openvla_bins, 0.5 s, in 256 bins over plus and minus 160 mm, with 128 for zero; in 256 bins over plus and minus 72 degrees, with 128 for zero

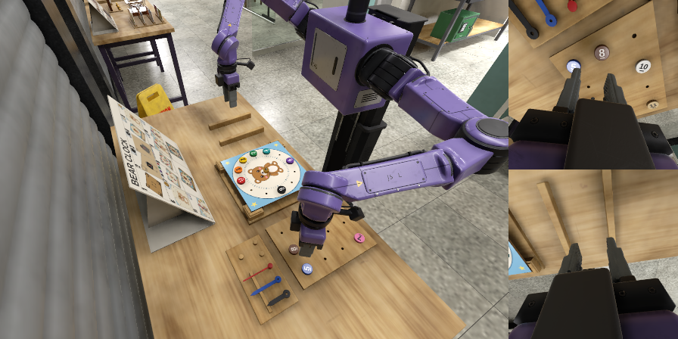R -94 -271 963, 1 69 73, -47 -64 61, 40. L 127 184 603, 1 68 73, 16 -72 67, 37. Base. Camera 646, -2 -69 -73

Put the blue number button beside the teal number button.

128 128 128 128 128 128 109 132 156 135 128 129 129 101 128 128 128
